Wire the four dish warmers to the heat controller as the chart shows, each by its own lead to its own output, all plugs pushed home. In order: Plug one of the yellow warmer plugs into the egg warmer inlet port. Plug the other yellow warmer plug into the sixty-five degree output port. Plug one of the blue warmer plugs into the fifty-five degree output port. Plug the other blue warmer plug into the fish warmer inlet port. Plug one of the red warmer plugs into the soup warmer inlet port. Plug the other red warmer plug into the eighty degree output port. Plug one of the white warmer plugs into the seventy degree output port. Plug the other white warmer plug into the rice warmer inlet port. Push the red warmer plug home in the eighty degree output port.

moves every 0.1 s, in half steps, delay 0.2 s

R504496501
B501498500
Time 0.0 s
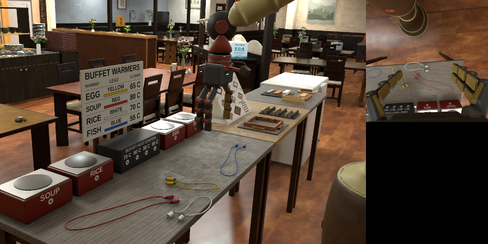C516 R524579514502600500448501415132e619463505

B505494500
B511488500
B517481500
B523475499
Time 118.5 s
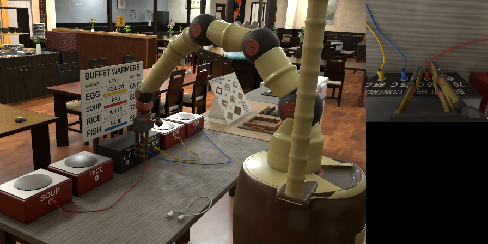C516 R460654637500600501454501411028e521515584

R516456490
R524450486500494497500
R534456474500488497500
R542462462498480499500
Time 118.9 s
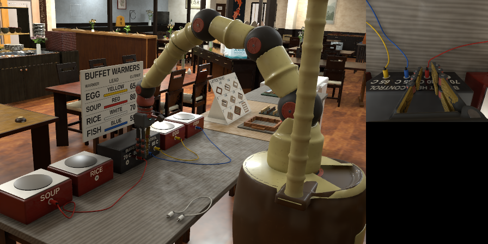C516 R463647636501600501455501411028e523509582

R541476441498470499500
R537484424500464500500
R532492410500462497500
R531494409498462499500
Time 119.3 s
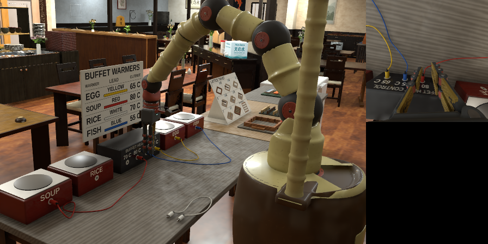C516 R470642625501600501473501404028e528499575

R528498412498460499500
R530500413500460500500
R528502412500460500500
R529502408498462499500
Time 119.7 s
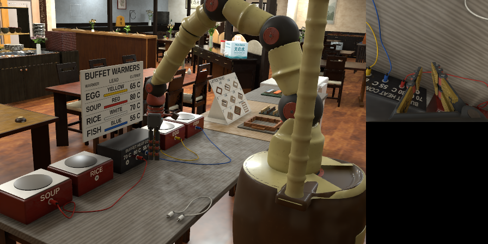C516 R476642607501600502500502400028e531492566

R528502406498462499500
R526500408498460499500
R527498411498460499500
R527498411497460500500
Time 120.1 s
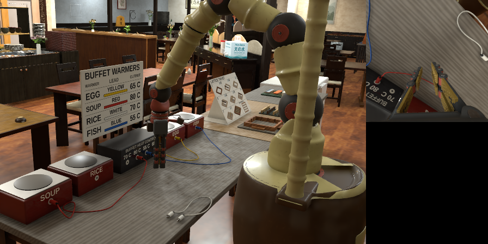C516 R481643588501600503527502404028e533488556

R527500413497462500500
R527502413497462500500
R525504412500462500500
R525506409500460500500
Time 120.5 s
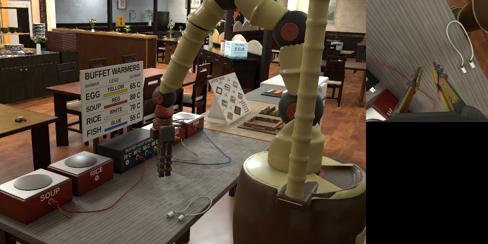C516 R486644571501600502552502415028e535484547

R525508412498460499500
R524510417497462500500
R523514421497464500500
R521518427497468500500
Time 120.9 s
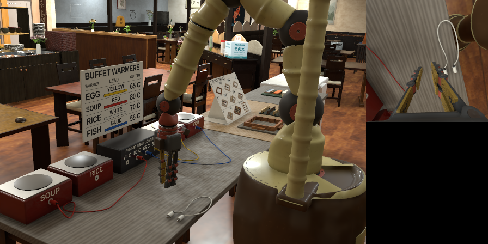C516 R491646553500600503573502432028e536483538

R519524438498472499500
R517526451497478500500
R514526467497484500500
R511524480499490502500
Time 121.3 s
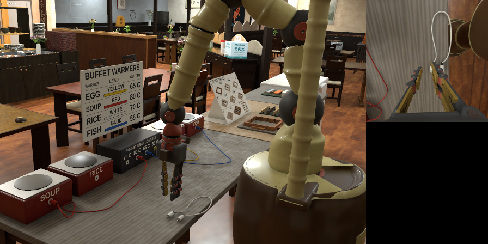C516 R495651540500600503585501448028e533484532

R506518489
R502510494
R503504500
hold
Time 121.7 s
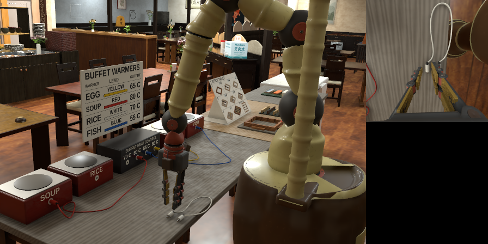C516 R496655537500600503588502452028e531487531

hold
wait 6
R504500501
R504502501
R504506501
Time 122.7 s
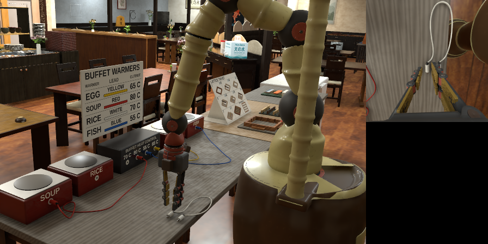C516 R496655537499600502588502452028e530487532

R503508503
R503514503
R505518504
R504520501
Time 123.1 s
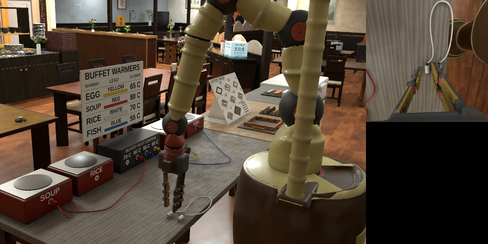C516 R496657538499600502588502452028e529489532

R504520501
R503516500
R503512500
R503508500
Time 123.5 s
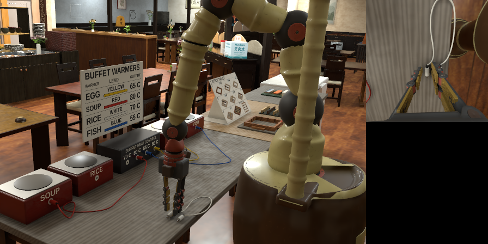C516 R496662538500600502588501452028e526493533

R504504501
hold
hold
R502502501500500500473
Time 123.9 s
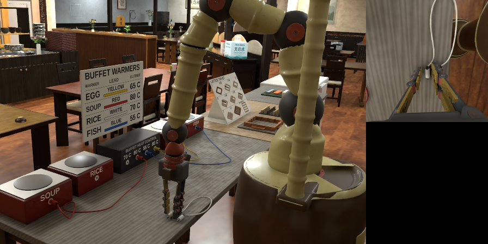C516 R496663538500600502588502452027e525493533

hold
hold
hold
hold
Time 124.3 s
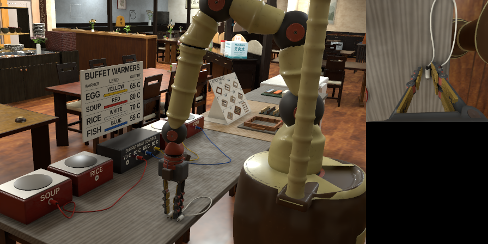C516 R496663538500600502587501452026e525494533

hold
R502500501
hold
hold
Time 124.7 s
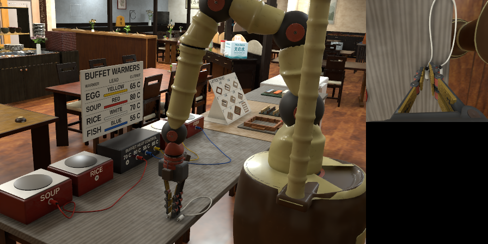C516 R496664538500600502587501451013e525494533

hold
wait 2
R502496501
R502492504
R502484504499500502500
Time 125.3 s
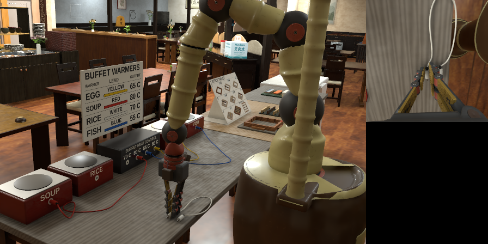C516 R496664538500600502587501451012e525494533

R502476504500502500500
R497466510500508500500
R492464519500512500500
R488462534500518500500
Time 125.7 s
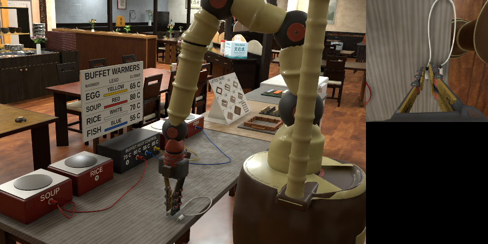C516 R496660539500600502586501450012e527491533

R487466544500526500500
R482468553500532500500
R477472559500536500500
R479476563500538500500
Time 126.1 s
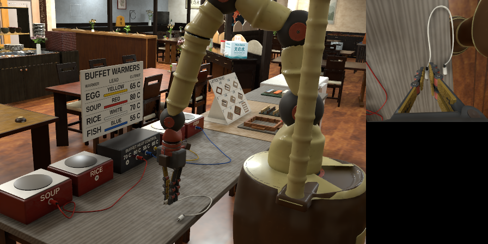C516 R493653547500600502577501436012e531487537

R481482564500538500500
R484488567502538501500
R487494567503538500500
R482496566503540500500
